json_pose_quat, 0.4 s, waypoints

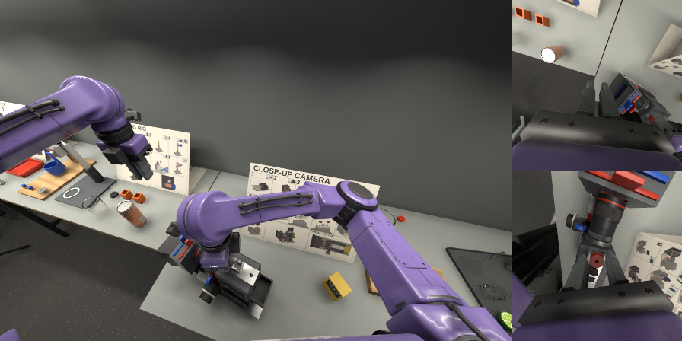R 281 70 1073, 0 0 -100, 100 -2 0, 33. L 479 300 1185, 0 0 -100, -18 -98 0, 12. Base. Camera 131 -3 1536, 70 -3 -71, -4 -100 0
{"right": {"position": [0.281, 0.070, 1.073], "rotation": [0.001, 0.714, 0.701, -0.002], "gripper": 0.033}, "left": {"position": [0.479, 0.300, 1.185], "rotation": [0.001, 0.996, -0.088, 0.001], "gripper": 0.012}, "base": [0.000, 0.000, 0.000]}

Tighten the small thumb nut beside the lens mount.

{"right": {"position": [0.281, 0.071, 1.073], "gripper": 0.000}}
